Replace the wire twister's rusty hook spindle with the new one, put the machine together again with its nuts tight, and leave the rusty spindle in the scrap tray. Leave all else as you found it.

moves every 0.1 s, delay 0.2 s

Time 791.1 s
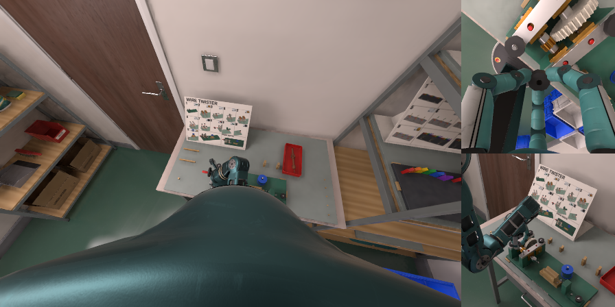C560 R491694317500600500600500506021t500482650i518510652m485509650e502649253

R509505499m537481470
Rm537482470
Rm537482471
R499499500500500499500m537482471
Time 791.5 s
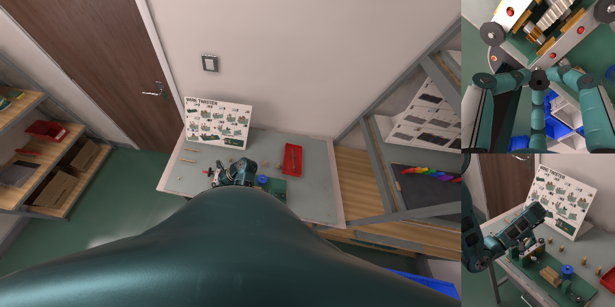C560 R497697316499600500600501507021t500482650i518510652m485509650e502649254

Rm537482471
R500500500t501529481m537482471
Rt501529481m537482471
R500501500t501529481m537482471
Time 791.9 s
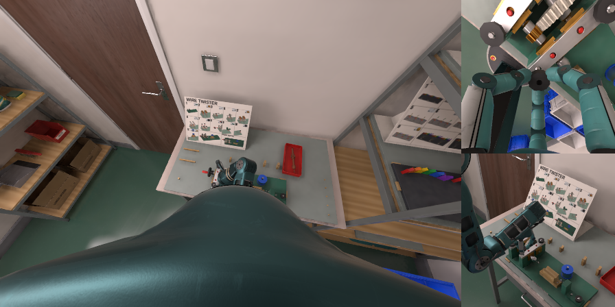C560 R497697316500600500600500507021t500482650i518510652m485509650e502649254

R499501500t501529481i459476462m537482471
R499502499500499500500t501530481m537482470
R499503499t501530481i459476461m537482470
R500504500500498500500t501530481i459476462m537482471
R500504501500497500500t501530481i460476462m537482470
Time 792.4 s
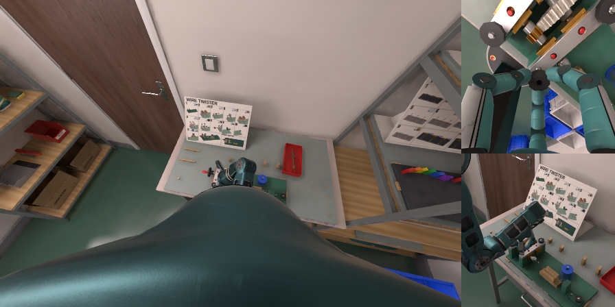C560 R496697316500600500600500508021t500482650i518510652m485509650e502649253

R500505501500497500500t501529481m537483471
R500506500500497500500t501529481m537483471
R500507500500496500500t501529481m537483471
R500507500500496500500t501530481i459476461m538482470
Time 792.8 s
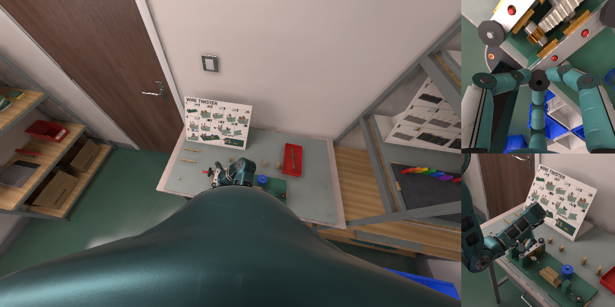C560 R496699317500600500599500512021t500482650i517510651m485509650e502649254

Rt501530481m538482470
Rt501530481m538482470
Rt501530481m538483470
R500500501t501530481m538483470
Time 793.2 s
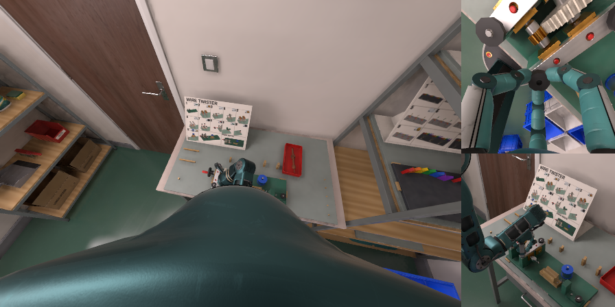C560 R496701316500600500599500516021t500482650i517510651m485509650e502649254

R500500501500501500500t501530481m537483471
R500501501500508500500t501530481m537483471
R501502501500517500500t501529481m537483471
R501502501500529500500t501529481m538483471
